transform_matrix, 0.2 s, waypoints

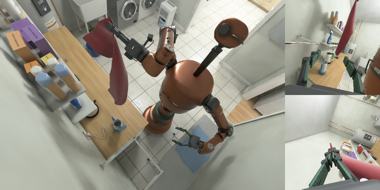R 504 -355 2006, 18 -97 17, -58 -24 -78, 3. L 384 242 1374, 47 -88 4, -88 -47 0, 90. Camera 778 101 2450, -35 -24 -91, -75 65 11
right matrix: -0.795 -0.581 0.177 0.504 -0.037 -0.245 -0.969 -0.355 0.606 -0.777 0.173 2.006; gripper: 0.003
left matrix: -0.015 -0.883 0.469 0.384 0.032 -0.469 -0.883 0.242 0.999 0.002 0.035 1.374; gripper: 0.090

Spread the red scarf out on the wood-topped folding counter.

right matrix: -0.781 -0.554 0.287 0.508 -0.103 -0.339 -0.935 -0.355 0.615 -0.760 0.208 2.007; gripper: 0.000
left matrix: -0.015 -0.883 0.469 0.384 0.031 -0.469 -0.883 0.219 0.999 0.002 0.034 1.370
